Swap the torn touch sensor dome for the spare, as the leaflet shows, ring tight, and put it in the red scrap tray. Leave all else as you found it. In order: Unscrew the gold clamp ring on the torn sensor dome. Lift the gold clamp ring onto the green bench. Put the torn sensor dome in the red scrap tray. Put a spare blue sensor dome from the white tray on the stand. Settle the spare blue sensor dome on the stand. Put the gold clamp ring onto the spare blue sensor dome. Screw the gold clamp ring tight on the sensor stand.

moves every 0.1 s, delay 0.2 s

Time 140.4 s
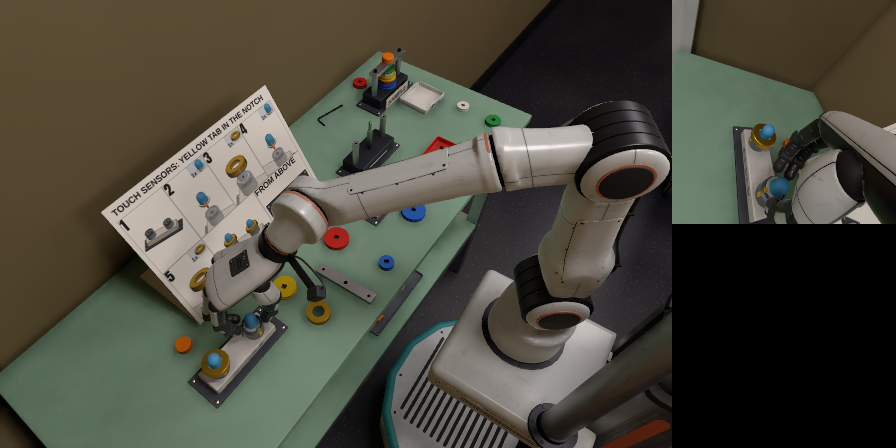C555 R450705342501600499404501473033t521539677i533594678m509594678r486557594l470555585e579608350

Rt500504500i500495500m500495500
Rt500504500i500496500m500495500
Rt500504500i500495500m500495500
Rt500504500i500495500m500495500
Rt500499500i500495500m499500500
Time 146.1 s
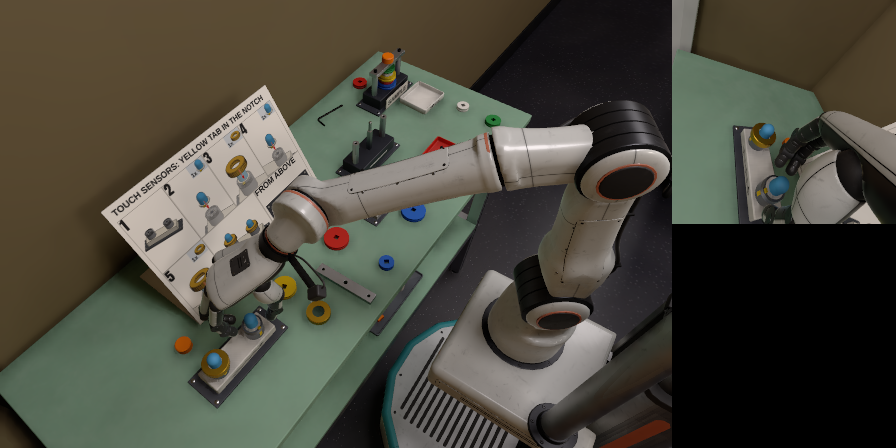C555 R450705342501600499404501473054t521529676i534604678m509604678r486557594l470556585e578608351

R501488500500500501500
R500485500
R500485500
R501487500
R501491500
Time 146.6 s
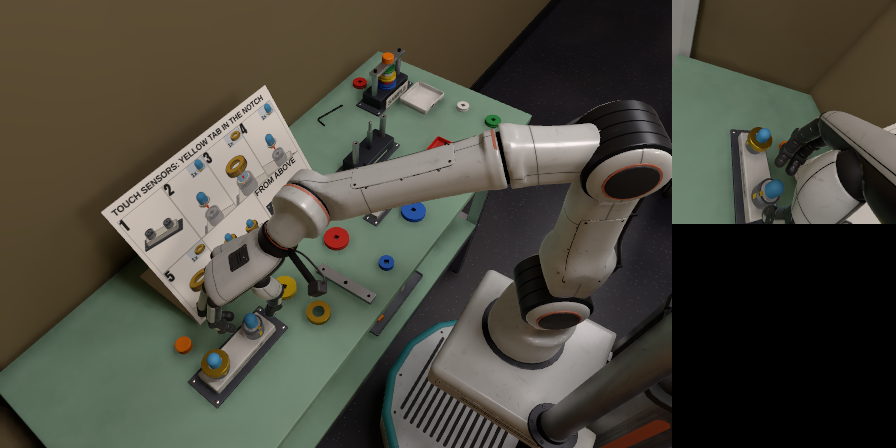C555 R450701342500600499404500472054t521529676i534604678m509604678r486557594l470556585e580607350

R501494501
R501497501
hold
hold
R501500501t500502500i500497500m500497500
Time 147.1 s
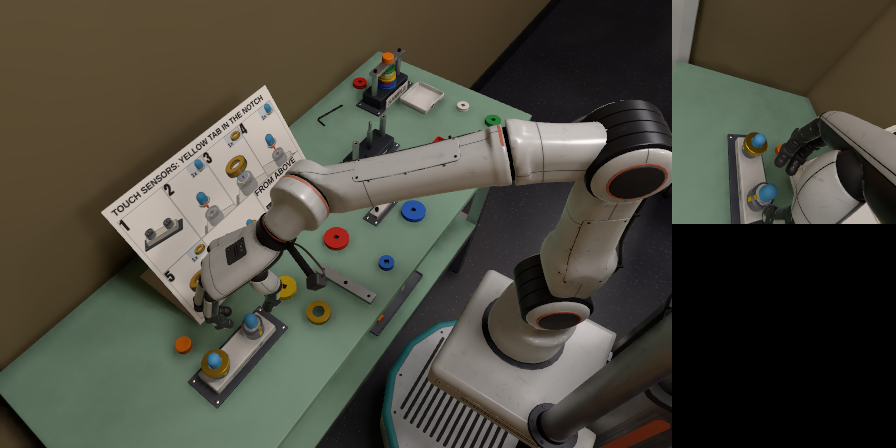C555 R450697342500600499404500472054t521529676i534604678m509604678r486557594l470556585e581607350

R501502501t500505500i500495500m500494500
R501503500i500495500
R501504500t500499500i499500500m500499500
R501505500t500503500i499498500m500498499r500500499l500500499
R501506501t500501500i500499500m500500499r499500500l501500500
R500507501t500502500m500499500l501500500
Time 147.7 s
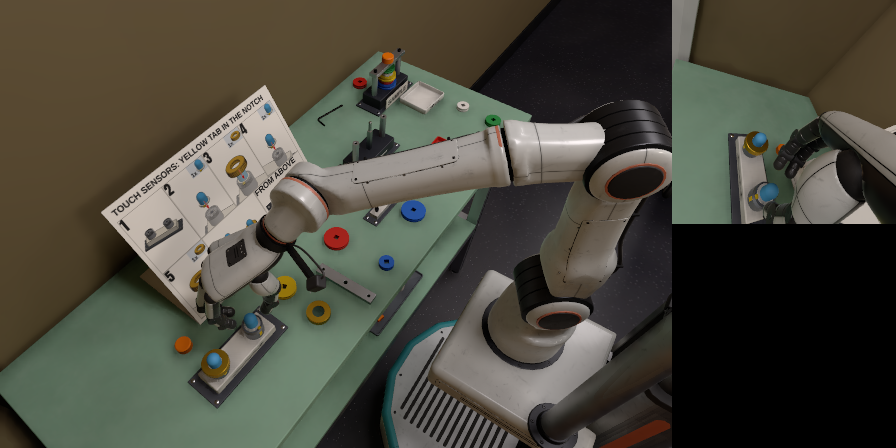C555 R450698342500600499404500472045t521532676i534599678m509599678r486557594l470556585e581607350

R500507501t500505499i500497499m500498499r500501497l500500497
R501507500t500501500i500501500m500500501r501500500l500500501
R502506500i500501500r500500501l500500501
R501505500m500501501
R501504501
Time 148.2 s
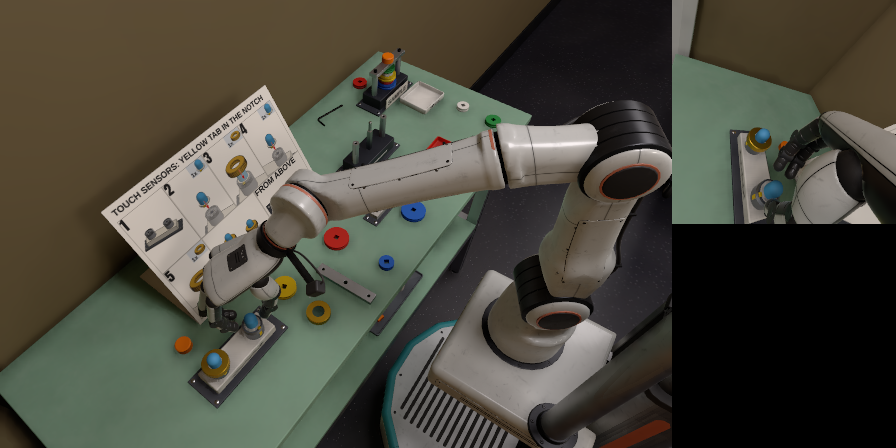C555 R450703342500600499404500472040t521536676i534598678m509598678r486557593l470555584e579608350

R501503500
R501502500
hold
R501500501
hold
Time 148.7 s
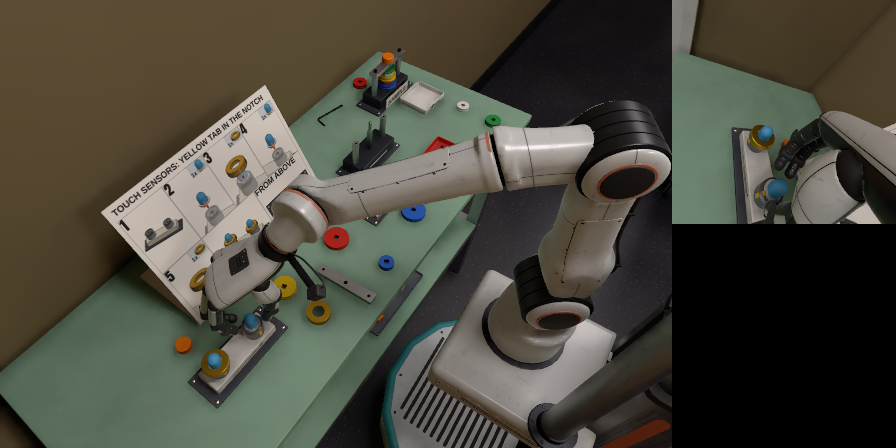C555 R450705342500600499404500472042t521535676i534598678m509598678r486557594l470556585e579608350

hold
Rt500505500i500496500m500494499
hold
Ri500496500m500495500
Rt500504500i500496500m500496500
Ri500496500m500495500
Rt500504500i500496500m500495500
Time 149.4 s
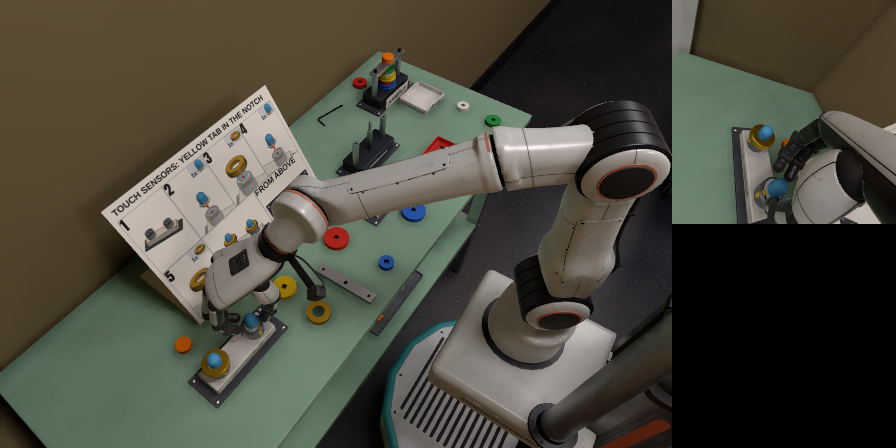C555 R450705342500600499404500472032t521540676i534594678m509592678r486557594l470556585e579608350

Rt500504500i500496500m500495500
Rt500504500i500496500m500495500
Rt500501500i500496500m500495500
Rt500499500i500496500m500495500
Ri500496500m500500499
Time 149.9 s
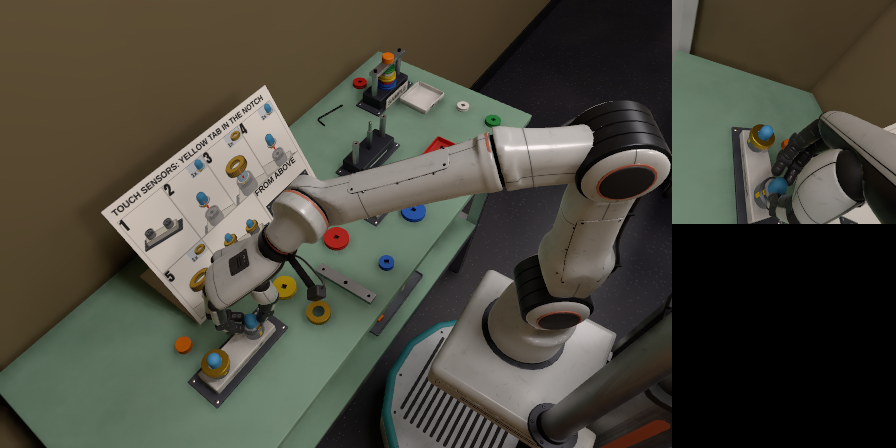C555 R450705342500600499404500472020t522545677i534588678m509584678r486557594l470556585e579608351

Ri500496500m500501500
Ri500496500
Rt500502500i499500500
Rt500506499i499499499m500498499r500500498l501500498
Rr500500496l501500496
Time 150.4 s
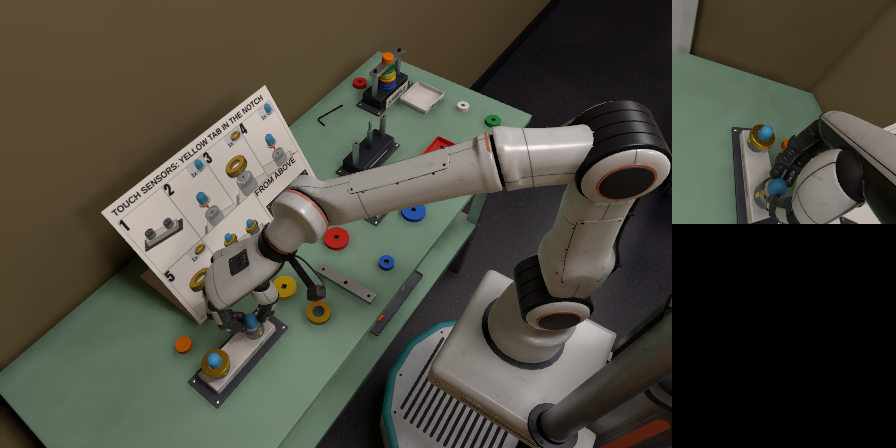C555 R450705342500600499404500472018t522543677i534582678m509583678r486557594l470556585e579608350

Ri500497499m500497499r500500496
Rr500501496l500501497
Rr500501497l500501497
Rt500505499r500501497
Rl500501498
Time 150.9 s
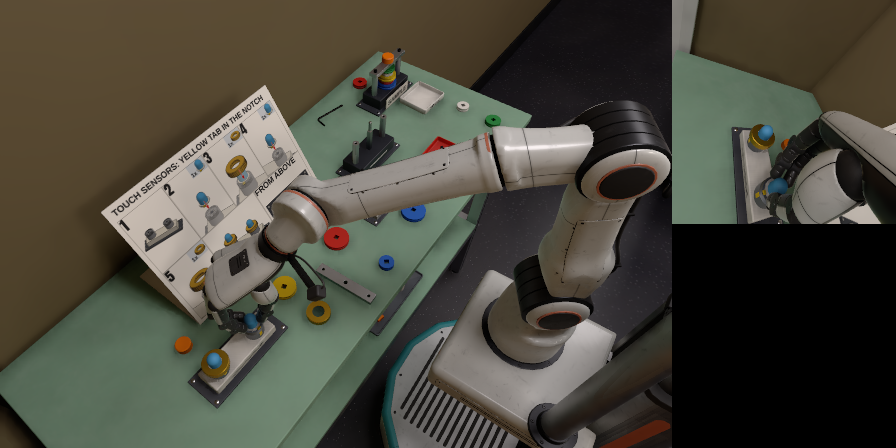C555 R450705342500600499404500472016t521545677i534582678m509582678r486557589l470556580e579608350

Rr500501498
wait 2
R501499501500501500500
R501499501500502500500
R501499500500502500500
R502500500500503500500
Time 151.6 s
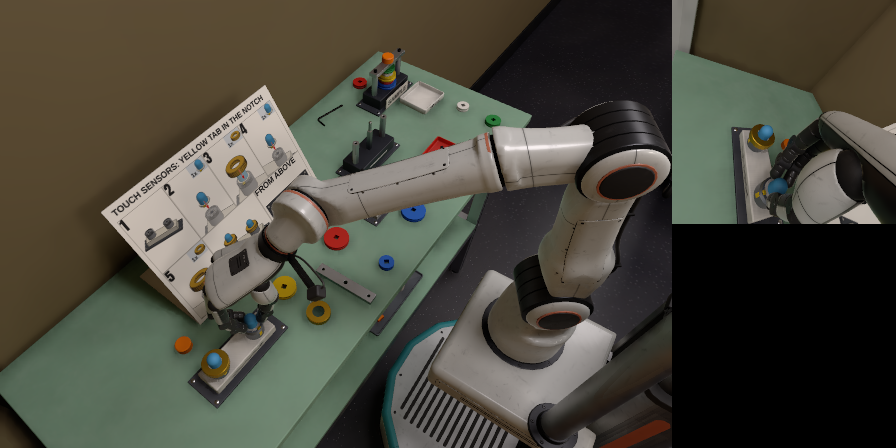C555 R450705342500600499404500473016t521545677i534582678m509582678r486559585l469558577e579608350

R502500500500503500500
R501499501500503500500
R501499501
R501500501500502500500
R501500500
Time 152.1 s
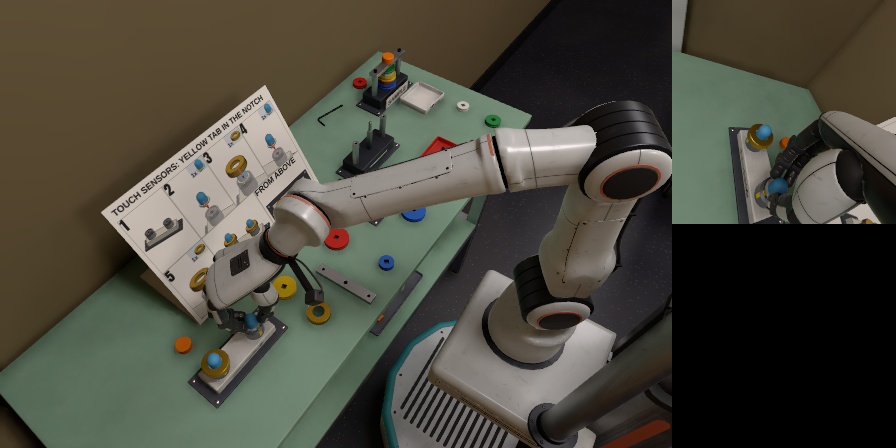C555 R450705342500600499402500478016t521545677i534582678m509582678r486559585l469558577e579608350

hold
hold
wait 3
R501500501500501500500t502505499
hold
R501500500500501500500
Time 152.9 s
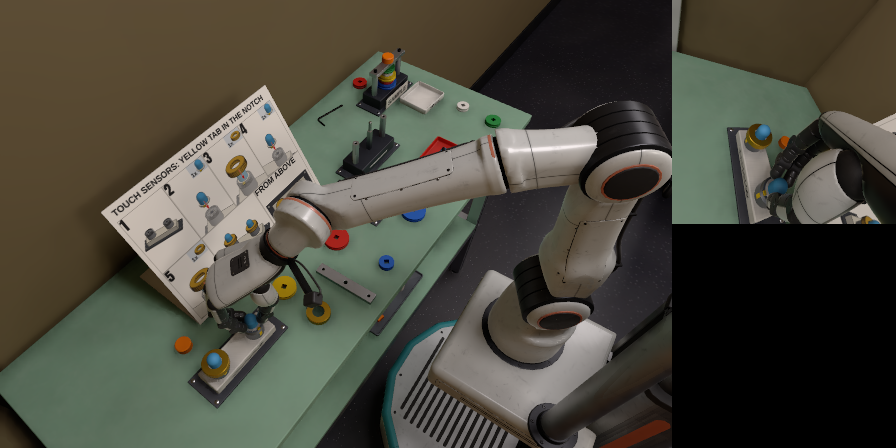C555 R450705342500600499402500480016t521545677i534582678m509582678r486559585l469558577e579607350

Rt501506498l501500499
Rr500501498
Rt501507498i499497499m500497499l501500498
Rt501506499m500498499r499501498
Rt501505499
Rr500500501l500500501
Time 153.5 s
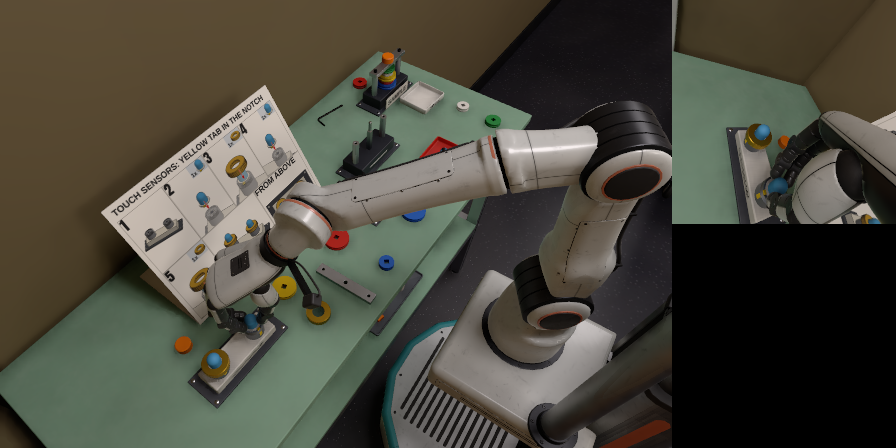C555 R450705342500600499402500481015t522545676i533582678m509582678r486559584l470558576e579607350

Rt501504499i500498499r500500501l500500501
Rt500501500i500499500m500499500r500500499
R501499501t500499500i500501500m500501500r500500499l500500499
Rt500499500i500501500m500502500
Rt500498500i500502500m500502500
Rt500498500i500503500m500503500l501500500
Rt500495500i500507500m500507500r500500502l501500502
Rt500490500i500512500m500513500r500499503l500500504
Rt500486500i500516500m500516500l500500504
Rt500489500i500514500m500514500r500500503l500500504
